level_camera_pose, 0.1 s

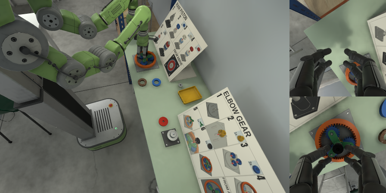R -6 652 670, 0 100 0, -20 0 -98, 35, tips 18 -25 146, 18 25 147, -18 25 146, -18 -25 147. L -65 630 827, 0 100 0, 96 0 -28, 32, tips 18 24 147, 18 -24 147, -18 -24 147, -18 23 147. Base. Camera 727, 1 88 47, 100 -1 0
R499663418500600500480500402035t500500500i500500500m500500500r500500500 L484658457500600500596500472032t500500500i500500500m500500500r500500500 B500500500

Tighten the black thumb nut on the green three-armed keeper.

R499663416500600500529500404035r500501500 Lt500501500
